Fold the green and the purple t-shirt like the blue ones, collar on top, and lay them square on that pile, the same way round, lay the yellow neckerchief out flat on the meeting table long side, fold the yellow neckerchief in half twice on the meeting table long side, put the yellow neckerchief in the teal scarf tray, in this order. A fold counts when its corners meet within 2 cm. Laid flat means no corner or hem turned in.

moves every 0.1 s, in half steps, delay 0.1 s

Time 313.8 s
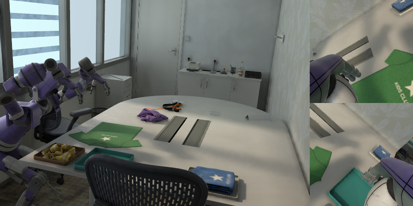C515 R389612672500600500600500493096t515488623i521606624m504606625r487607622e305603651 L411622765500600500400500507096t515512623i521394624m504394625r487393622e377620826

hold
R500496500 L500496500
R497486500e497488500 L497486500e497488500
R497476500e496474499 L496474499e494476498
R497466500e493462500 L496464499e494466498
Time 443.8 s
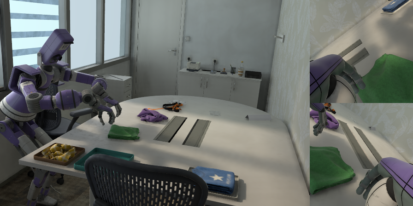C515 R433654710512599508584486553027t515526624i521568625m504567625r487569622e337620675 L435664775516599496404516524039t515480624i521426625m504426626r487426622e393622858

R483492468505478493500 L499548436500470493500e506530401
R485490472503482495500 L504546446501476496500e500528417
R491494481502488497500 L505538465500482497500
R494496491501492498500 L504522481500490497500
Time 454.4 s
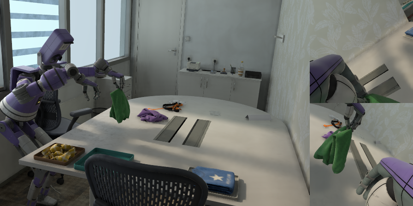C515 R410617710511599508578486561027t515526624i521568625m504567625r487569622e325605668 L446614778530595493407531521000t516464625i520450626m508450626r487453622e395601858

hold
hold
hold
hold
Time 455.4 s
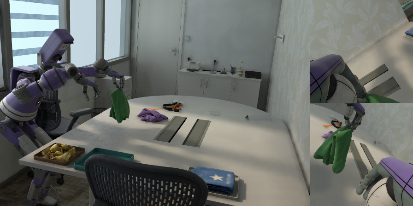C515 R410617710511599508578486561027t515526624i521568625m504567625r487569622e325605668 L446614778530595493407531521000t516464625i520450626m508450626r487453622e395601858

hold
hold
hold
R493490503500506500500 L499496504
R484476506501512498500 L499494512
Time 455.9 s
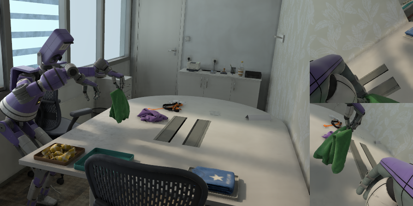C515 R410617710511599508578486561027t515526624i521568625m504567625r487569622e325605668 L446614778530595493407531521000t516464625i520450626m508450626r487453622e395601858

R474462509501516498500 L497490518
R470454511501518498500e480478493 L495488521
R469452512502520497500e477472494 L495488521
R470452511501522496500e485478497 L496488519
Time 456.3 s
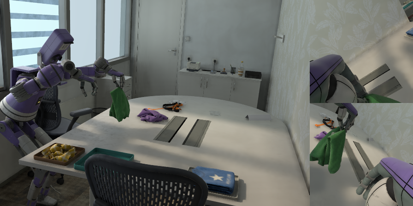C515 R406611711512599508584485553027t515526624i521568625m504567625r487569622e321602667 L445613781530595493407531521000t516464625i520450626m508450626r487453622e394601861

R470452511500522497500e492478497 L497488522
R471454514501522498500 L497488522
R471452514502520497500 L497488522
R469452512501520498500 L495490521
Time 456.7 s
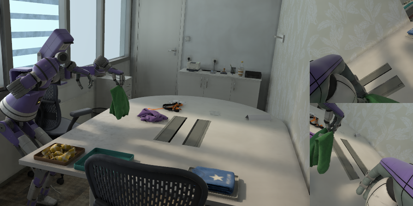C515 R399599714517598506592482536027t515526624i521568625m504567625r487569622e318597666 L444610786530595493407531521000t516464625i520450626m508451626r487453622e393600864

R469450512501522498500 L495490521502502501500
R472452512501520498500 L498490520
R477460511501516498500 L498492516
R484470508501512498500 L496494512
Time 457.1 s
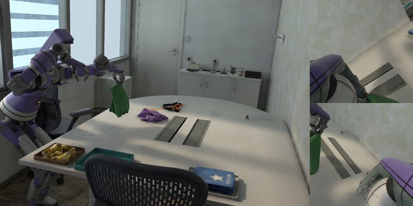C515 R392588717519598504596480521027t515526624i521568625m504567625r487569622e319592667 L443608791530595493407531522000t516464625i520450626m508451626r487453622e391599868

R490484503 L497496508
hold
hold
hold
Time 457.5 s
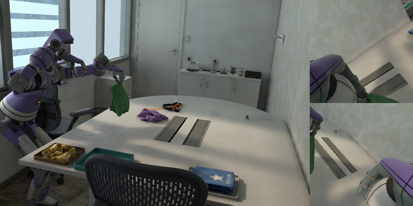C515 R390584718520598503597479515027t515526624i521568625m504567625r487569622e320590668 L443607793530595493407531522000t516464625i520450626m508451626r487453622e390599870

hold
hold
hold
hold
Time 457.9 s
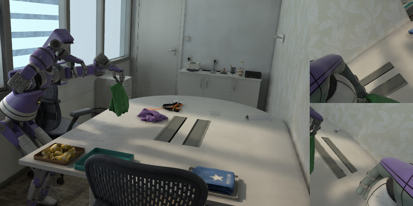C515 R390584718520598503597479516027t515526624i521568625m504567625r487569622e320590668 L443607793530595494407530522000t516464625i520450626m508451626r487453622e390599869

hold
hold
hold
hold
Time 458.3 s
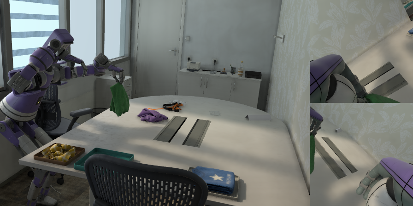C515 R390584718520598503597480516027t515526624i521568625m504567625r487569622e320590668 L443607793530595494407530522000t516464625i520450626m508451626r487453622e390599869

hold
hold
hold
hold
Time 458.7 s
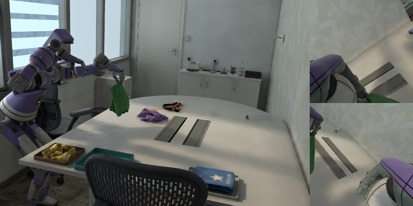C515 R390584718520598503597480516027t515526624i521568625m504567625r487569622e320590668 L443607793530595494407530522000t516464625i520450626m508451626r487453622e390599869

hold
hold
hold
hold
hold
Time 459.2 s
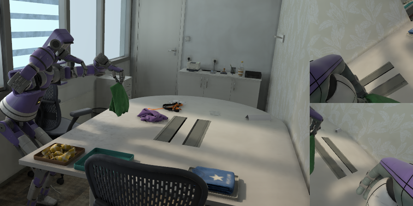C515 R390584718520598503597480516027t515526624i521568625m504567625r487569622e320590668 L443607793530595494407530522000t516464625i520450626m508451626r487453622e390599869

hold
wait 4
R497508493500508500500
R496516485500516500500
R496522475500522500500
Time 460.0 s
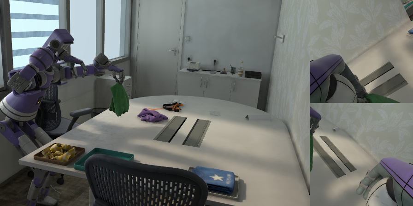C515 R390585717520598503597480512027t515526624i521568625m504567625r487569622e319590668 L443607793530595494407530522000t516464625i520450626m508451626r487453622e390599869

R495528469502526501500
R493530465500528503500
R491528467500530503500
R494530467500530500500
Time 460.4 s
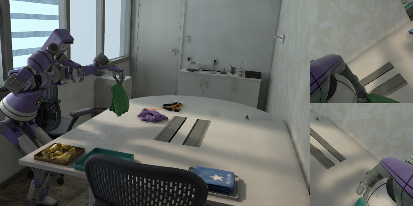C515 R388591710519598499598481492027t515526624i521568625m504567625r487569622e315592666 L443607793530595493407530522000t516464625i520450626m508451626r487453622e390599869

R494530467500528500500
R494530467500528503500
R494530467500530503500
R496530468500530500500
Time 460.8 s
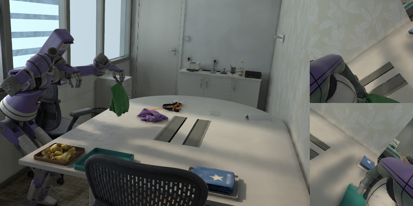C515 R387597703518598496595481473027t515526624i521568625m504567625r487569622e311595665 L443607793530595493407530522000t516464625i520450626m508451626r487453622e390599869

R496528468500528500500
R496528468500528503500e491502499
R496528468500530503500e491498499
R495528469499528502500e494504498
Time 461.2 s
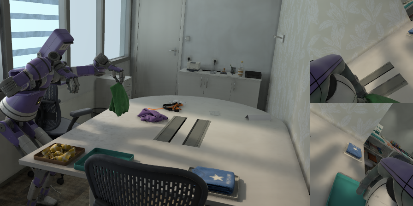C515 R386604695516599493585483450027t515526624i521568625m504567625r487569622e309596664 L443607793530595493407530522000t516464625i520450626m508451626r487453622e390599869

R493528468500528500500
R494530467502528501500
R495530465500530503500
R495528465500530503500
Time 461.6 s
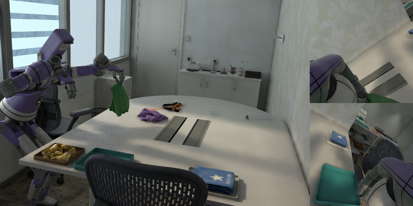C515 R384611688513599490572484433027t515526624i521568625m504567625r487569622e307597664 L443607793530595494407530522000t516464625i520450626m508451626r487453622e390599869

R495530465499530502500
R494530467500530500500
R496528468502528501500
R496530468500528503500
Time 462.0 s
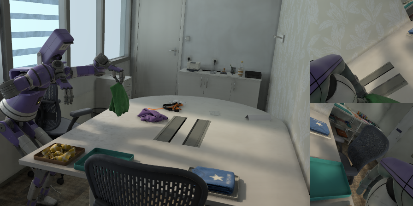C515 R383617680509599488555485418027t515526624i521568625m504567625r487569622e307599664 L443607793530595494407530522000t516464625i520450626m508451626r487453622e390599869

R496530468499530502500
R494530467499530502500
R494530467502528501500
R495524472500522500500
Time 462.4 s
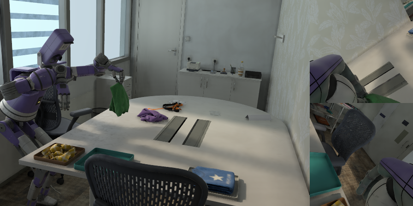C515 R382623673506599487538486409027t515526624i521568625m504567625r487569622e308601664 L443607793530595494407530522000t516464625i520450626m508451626r487453622e390599869

R495516479499518502500
R498508489
hold
R500500500500500500500
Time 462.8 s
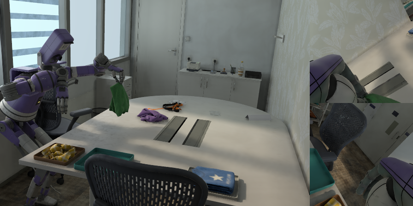C515 R381627669503599486526486404027t515526624i521568625m504567625r487569622e309602664 L443607793530595494407530522000t516464625i520450626m508451626r487453622e390599869

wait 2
B500498500
B500495499
B500491499
B500487499
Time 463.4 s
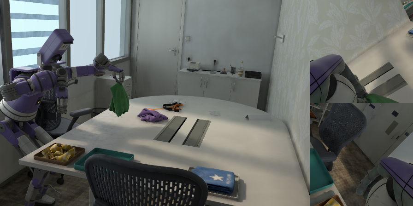C515 R381627667503599486526486404027t515526624i521568625m504567625r487569622e309602663 L443607791530595493407530522000t516464625i520450626m508451626r487453622e390599868

B499482499
B499479498
B499476498
B500473497
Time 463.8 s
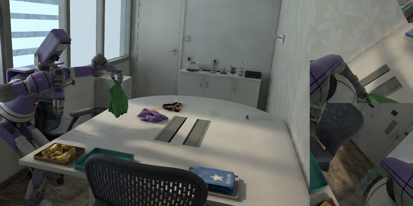C515 R378627659503599486525486404027t515526624i521568625m504567625r487569622e306602656 L440607783530595493407530522000t516464625i520450626m508451626r487453622e389599861

B500471497
B499468497
B499467497
B499465497
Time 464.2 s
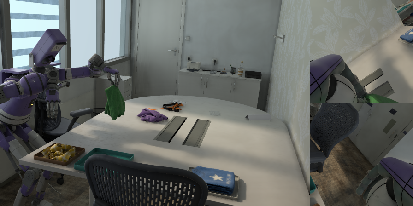C515 R373627645503599486524486404027t515526624i521568625m504567625r487569622e302602644 L437607769530595493408530523000t516464625i520450626m508451626r487453622e386599848

B499463497
B499463497
B499461496
B499462496
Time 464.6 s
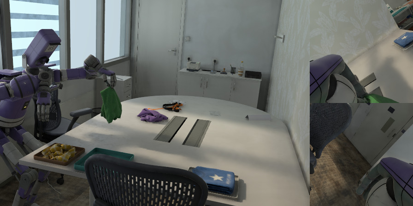C515 R369627631503599486523486404027t515526624i521568625m504567625r487569622e296602628 L433607754530595493408530524000t516464625i520450626m508451626r487453622e383599831

B499463497
B499463497
B499464497
B499465497
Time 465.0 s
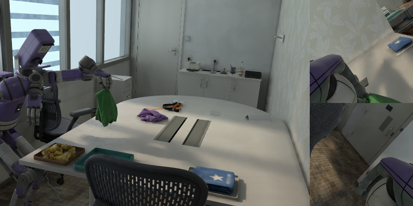C515 R362627612503599486522486404027t515526624i521568625m504567625r487569622e290602612 L428607734529595492408530525000t516464625i520450626m508451626r487453622e379599814

B499468497
B499471497
B499473497
B499476498
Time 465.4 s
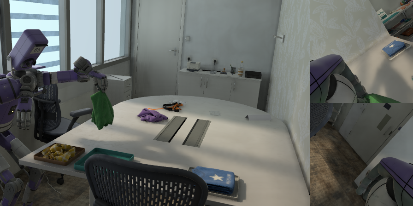C515 R357627600503599486522486403027t515526624i521568625m504567625r487569622e285602598 L425607721529595492408530526000t516464625i520450626m508451626r487453622e375599800

B500478498
B500482498
B500486499
B499490499
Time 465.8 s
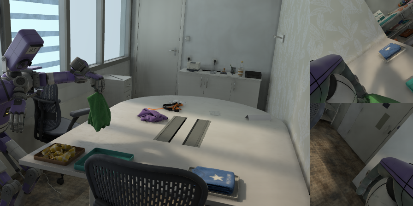C515 R353627589503599486521486403027t515526624i521568625m504567625r487569622e281602589 L422607710529595492408530526000t516464625i520450626m508451626r487453622e373599790

B499494500
hold
hold
hold
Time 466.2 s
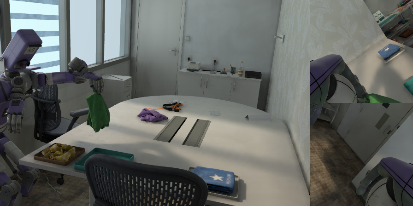C515 R352627587503599486521486403027t515526624i521568625m504567625r487569622e280602586 L421607708529595492408530526000t516464625i520450626m508451626r487453622e372599787

hold
hold
hold
hold
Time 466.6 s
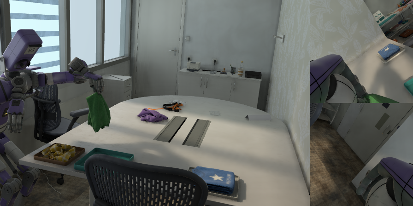C515 R352627587503599486521486403027t515526624i521568625m504567625r487569622e280602586 L421607708529595492408530526000t516464625i520450626m508451626r487453622e372599787

hold
hold
hold
hold
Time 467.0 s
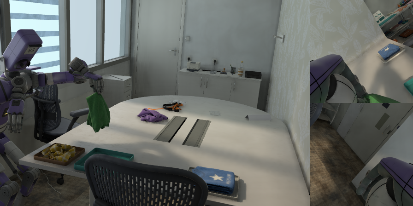C515 R352627587503599486521486403027t515526624i521568625m504567625r487569622e280602586 L421607708529595492408530526000t516464625i520450626m508451626r487453622e372599787

hold
hold
hold
hold
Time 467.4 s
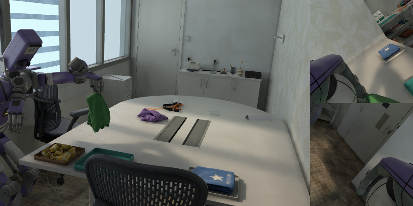C515 R353627587503599486521486403027t515526624i521568625m504567625r487569622e280602586 L421607708529595492408530526000t516464625i520450626m508451626r487453622e372599787

hold
hold
hold
hold
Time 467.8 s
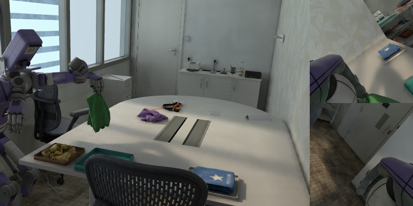C515 R352627587503599486521486403027t515526624i521568625m504567625r487569622e280602586 L421607708529595492408530526000t516464625i520450626m508451626r487453622e372599787

hold
hold
hold
hold
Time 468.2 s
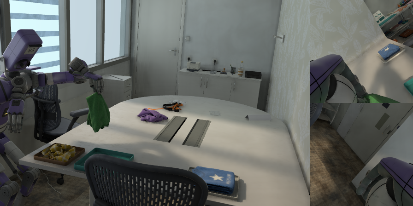C515 R352627587503599486521486403027t515526624i521568625m504567625r487569622e280602586 L421607708529595492408530526000t516464625i520450626m508451626r487453622e372599787

hold
hold
R500498503500498500500
R502490511500492500500
R505478523500484500500
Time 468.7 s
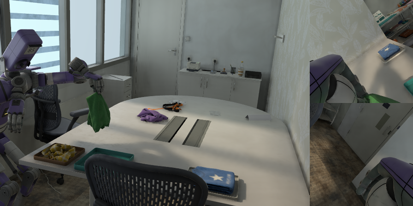C515 R353626588503599486522486403027t515526624i521568625m504567625r487569622e280602586 L421607708529595492408530526000t516464625i520450626m508451626r487453622e372599787

R508466537500474500500
R510456549500468500500
R511452554500464500500e509480501 Le500498500
R510454551500466500500e510480503
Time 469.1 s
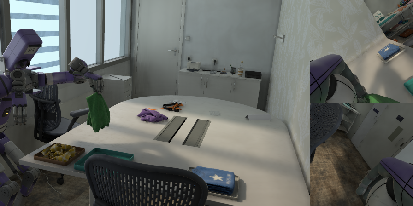C515 R355618597506599487542486410027t515526624i521568625m504567625r487569622e282601586 L421607708529595492408530526000t516464625i520450626m508451626r487453622e372599787

R511454550500466500500e512480504
R514454549502464501500
R513452548502464501500
R513452548501466498500
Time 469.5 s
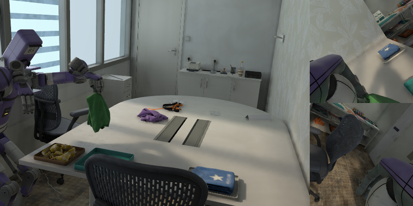C515 R357608608508599489564486425027t515526624i521568625m504567625r487569622e285596587 L421607708529595492408530526000t516464625i520450626m508451626r487453622e372599787

R511452550501466498500
R511452550500466500500
R511452550500464500500
R510456549502464501500
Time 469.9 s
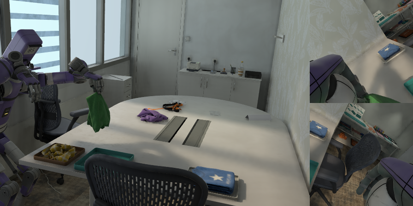C515 R360597619511599491582486444027t515526624i521568625m504567625r487569622e290592589 L421607708529595492408530526000t516464625i520450626m508451626r487453622e372599787

R511454550502466501500
R515452552500466500500
R515452552500464500500
R511454547501466498500
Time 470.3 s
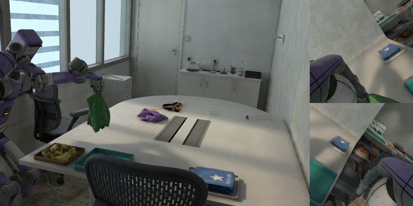C515 R363588629512599494593486465027t515526624i521568625m504567625r487569622e297588591 L421607708529595492408530526000t516465625i520450626m508451626r487453622e372599787

R508462537501472498500e516480512
R506472529500478500500
R504486515
hold
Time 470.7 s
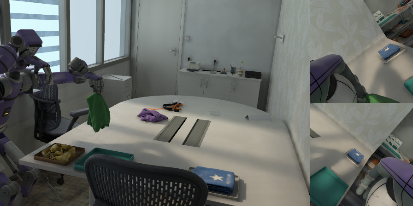C515 R365579638513599497598486487027t515526624i521568625m504567625r487569622e301583594 L421607708529595492408530526000t516465625i520450626m508451626r487453622e372599787

hold
hold
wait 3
B500498500
B500495500
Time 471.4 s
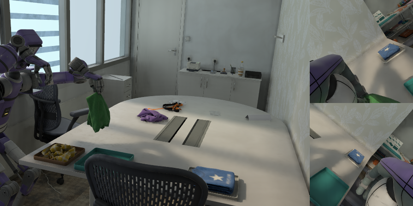C515 R365579638514599497598486487027t515526624i521568625m504567625r487569622e302583594 L421607708529595492408530526000t516465625i520450626m508451626r487453622e372599787

B501492500
B501488500
B501485500
B501482499
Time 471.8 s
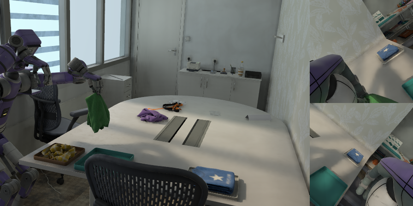C515 R364579634513599497598486486027t515526624i521568625m504567625r487569622e301583591 L420607704529595492408530526000t516465625i520450626m508451626r487453622e371599784

B502479499
B502476500
B502473500
B502470499
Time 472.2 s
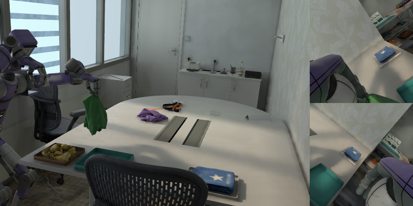C515 R362579624513599497598486486027t515526624i521568625m504567625r487569622e299583582 L418607694529595492409530527000t516464625i520450626m508451626r487453622e370599775

B503468499
B503467499
B503466500
B503464500
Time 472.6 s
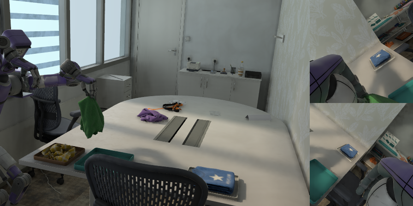C515 R360579612514599497598486486027t515526624i521568625m504567625r487569622e296583568 L415607681529595492409530527000t516464625i520450626m508451626r487453622e367599761

B503463499
B503462499
B503462499
B503461499
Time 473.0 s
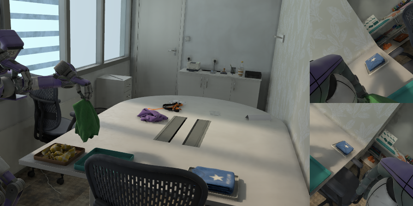C515 R356579593514599497598486486027t515526624i521568625m504567625r487569622e293583552 L412607663529595492409530527000t516464625i520450626m508451626r487453622e364599745

B503462499
B503463500
B503464500
B503465499
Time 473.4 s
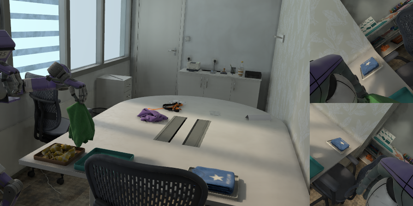C515 R352579577514599497598486486027t515526624i521568625m504567625r487569622e289583536 L408607646529595492409530527000t516464625i520450626m508451626r487453622e361599728

B503465499
B502467499
B502470499
B502473500
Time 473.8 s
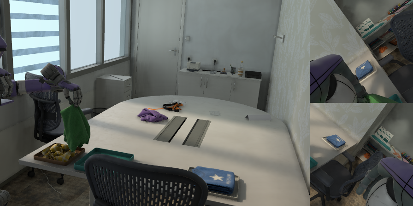C515 R349580562514599497598486485027t515526624i521568625m504567625r487569622e286583521 L405607631529595492409530528000t516464625i520450626m508451626r487453622e358599713

B502475500
R500500500 B502477500
B502480499
B501484499
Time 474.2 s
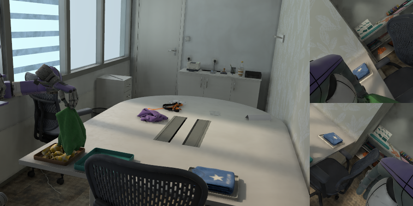C515 R346579551514599497598486485027t515526624i521568625m504567625r487569622e283583510 L403607621529595492409530527000t516464625i520450626m508451626r487453622e355599702

B501487500
B501490500
B501494500
B500497500
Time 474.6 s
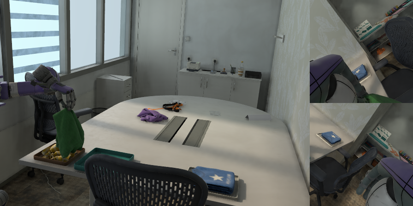C515 R345579546514599497598486485027t515526624i521568625m504567625r487569622e282583503 L402607616529595492409530528000t516465625i520450626m508451626r487453622e354599695

B503497500
B511491500
B520484500
B527477500
